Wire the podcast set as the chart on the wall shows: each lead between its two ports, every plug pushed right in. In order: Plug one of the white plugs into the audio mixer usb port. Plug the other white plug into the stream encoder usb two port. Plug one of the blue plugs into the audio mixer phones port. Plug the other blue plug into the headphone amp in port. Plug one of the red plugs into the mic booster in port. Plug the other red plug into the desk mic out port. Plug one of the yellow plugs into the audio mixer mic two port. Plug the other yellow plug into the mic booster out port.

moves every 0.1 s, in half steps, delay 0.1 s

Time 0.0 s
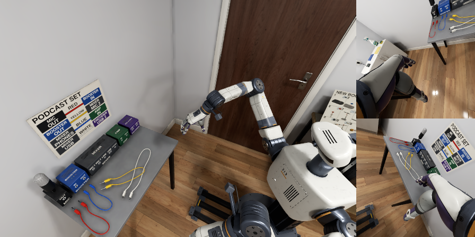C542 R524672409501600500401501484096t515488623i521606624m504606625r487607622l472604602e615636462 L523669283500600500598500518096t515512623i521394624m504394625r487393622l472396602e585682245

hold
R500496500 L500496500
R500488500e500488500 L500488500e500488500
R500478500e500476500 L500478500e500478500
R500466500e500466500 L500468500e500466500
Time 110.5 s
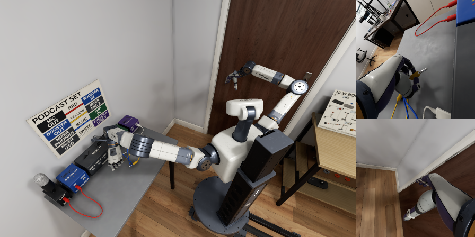C542 R610678540500600499457501590096t515488623i521606624m504606625r487607622l472604602e687642468 L406727388501600501484499599001t517465606i519442607m507455563r490457556l478458551e461649366

L485500476498554500500
L485500478500552500500e519484464
L485502482500546500500
L479502489500538500500
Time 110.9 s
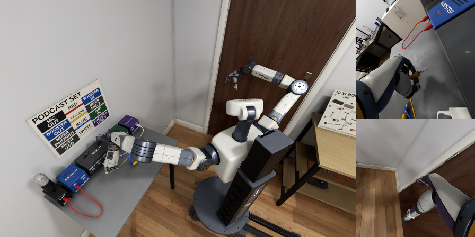C542 R610678540500600499457501590096t515488623i521606624m504606625r487607622l472604602e687642468 L403727383502600500527499596001t517465606i519442607m507455563r490457556l478458551e466646357

L474506498500526500500
L471508506500514500500
L470506510500508500500
L472504512
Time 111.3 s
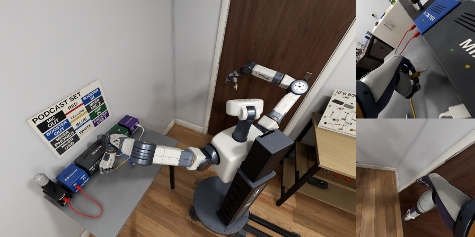C542 R610678540500600499457501590096t515488623i521606624m504606625r487607622l472604602e687642468 L397729384503600500540499592001t517465606i519442607m507455563r490457556l478458551e464648356

L480500509
L489500506
hold
hold
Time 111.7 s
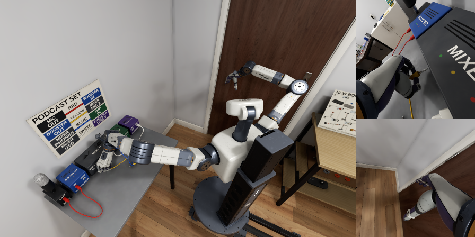C542 R610678540500600499457501590096t515488623i521606624m504606625r487607622l472604602e687642468 L394729385503600500540499591001t517465606i519442607m507455563r490457556l478458551e463650358

hold
L498498502
L495498503500500502500
L493498505
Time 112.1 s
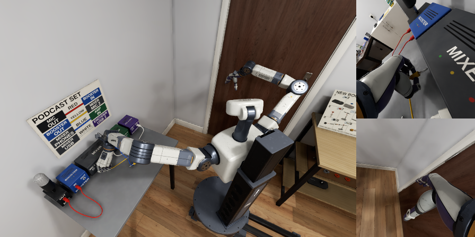C542 R610678540500600499457501590096t515488623i521606624m504606625r487607622l472604602e687642468 L393728386502600500540499592001t517465606i519442607m507455563r490457556l478458551e463650358

L491498507
L491500509502502500500
L491500509
L491500507
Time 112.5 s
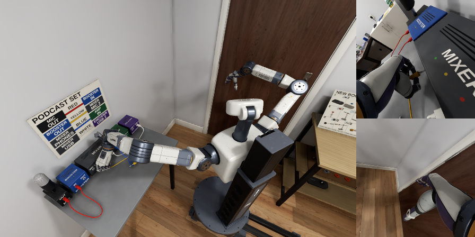C542 R610678540500600499457501590096t515488623i521606624m504606625r487607622l472604602e687642468 L391728387501600501541499591001t517465606i519442607m507455563r490457556l478458551e462650360

L491500507
L491500505
L491500505
L493500503
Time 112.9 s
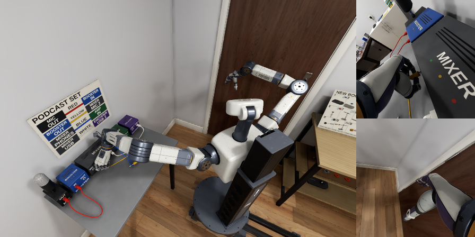C542 R610678540500600499457501590096t515488623i521606624m504606625r487607622l472604602e687642468 L390728388502600501541499591001t518465606i519442607m507455563r490457556l478458551e461651361

hold
hold
hold
L491500505
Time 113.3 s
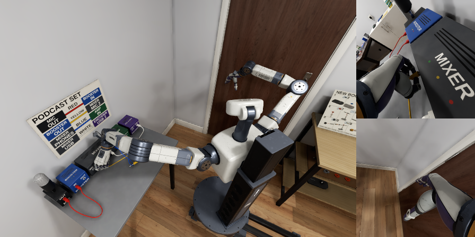C542 R610678540500600499457501590096t515488623i521606624m504606625r487607622l472604602e687642468 L389728389501600501541499591001t518465606i519442607m507455563r490457556l478458551e461652362

L483500508
L476500511
L474500514
L476500513
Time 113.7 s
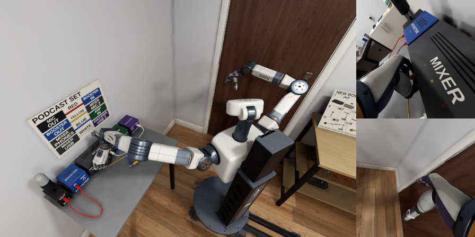C542 R610678540500600499457501590096t515488623i521606624m504606625r487607622l472604602e687642468 L386728390502600500541499591001t516465606i519442607m507455563r490457556l478458551e459653364

L478500513
L480502511
L482500510
L484500510
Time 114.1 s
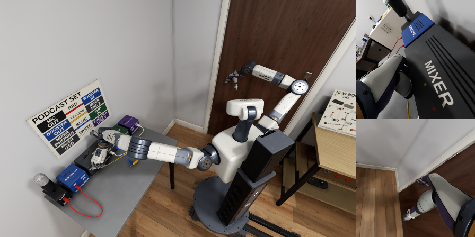C542 R611678540500600499457501590096t515488623i521606624m504606625r487607622l472604602e687642468 L383728391502600500541499591001t515465605i519442607m507455563r490457556l478458551e458655368

hold
L491500505
L495500503
L500500502
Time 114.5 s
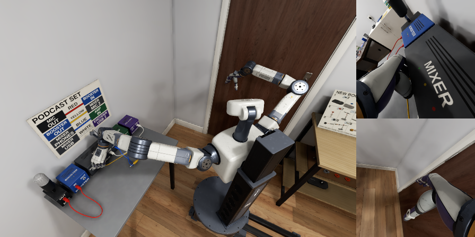C542 R610678540500600499457501590096t515488623i521606624m504606625r487607622l472604602e687642468 L383728391501600501541499591001t515465605i519442607m507455563r490457556l478458551e458655368

L502500500
L502500500
hold
hold
L498498502t501491496i501509496
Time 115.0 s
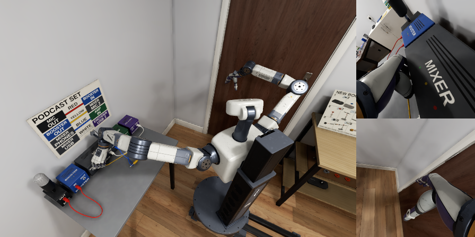C542 R610678540500600499457501590096t515488623i521606624m504606625r487607622l472604602e687642468 L384728391501600501541499591001t516465605i519442607m507455563r490457556l478458551e458654367

L495496503t499500500i500501500
L498490502t500502500i500498500
L502480500t501504500i500496499
L511462494t501505500i500495499m500501503r500501502l500501501
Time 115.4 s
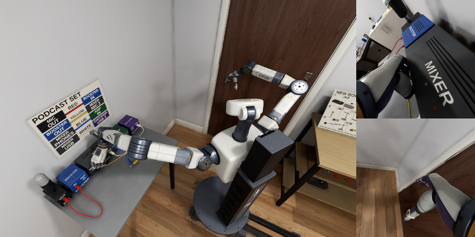C542 R610678540500600499457501590096t515488623i521606624m504606625r487607622l472604602e687642468 L383727391501600501541499591004t516467606i518439608m507455563r490457556l478458551e458654367

L520450487t501504500m500500506r500504504l501503503
L522458487i499498500m500500506r500501505l500501504
L520472491t501500500m500500506r500501503l501502504
L509488493m500501505r500499504l501501505
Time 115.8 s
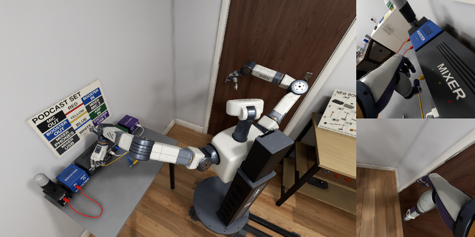C542 R610678540500600499457501590096t515488623i521606624m504606625r487607622l472604602e687642468 L387718389501600501541499591011t517471606i518435608m507456569r490459560l478460554e462649363

L502496498
Lm500500502r500500503
Ll500500502
L502500500500498500500t500503500i500497500r500500502
L510500501500492500500r500501501
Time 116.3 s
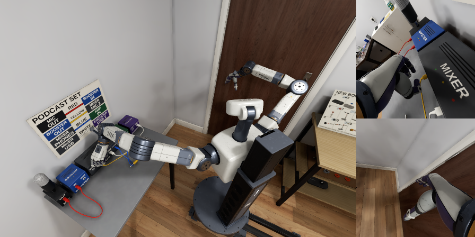C542 R610678540500600499457501590096t515488623i521606624m504606625r487607622l472604602e687642468 L388717389501600501541499591010t517471606i518435608m507456574r490459564l479461559e463648362

L519502505498484500500r500501501
L539502512498472500500
L556502516500458500500
L568500518500448500500
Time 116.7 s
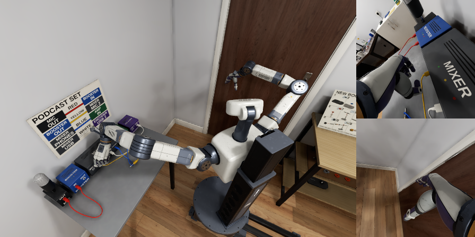C542 R610678540500600499457501590096t515488623i521606624m504606625r487607622l472604602e687642468 L393717390501600500529500596014t517474606i517432608m507456574r490460566l479461560e463647364

L572500521500444500500
L574498521500444500500
L576500521500442498500
L574500521500442498500
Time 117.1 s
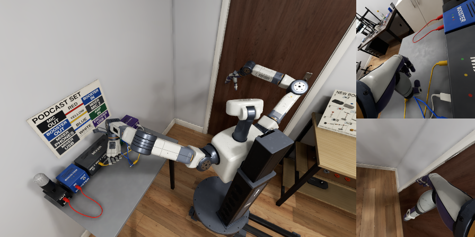C542 R610678540500600499457501590096t515488623i521606624m504606625r487607622l472604602e687642468 L410717394500600500484500599015t517474606i517432608m507456574r490460566l479461560e465643368

L572502521500442498500
L566512520500442498500
L562522517500444498500
L552534516500448498500
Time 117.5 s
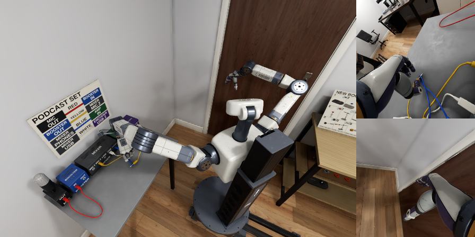C542 R610678540500600499457501590096t515488623i521606624m504606625r487607622l472604602e687642468 L426719399500600500444500583015t517474606i517432608m507456574r490460566l479461560e466642368

L538540514500456500500
L527536508500470500500
L518524505500482498500
L508512501
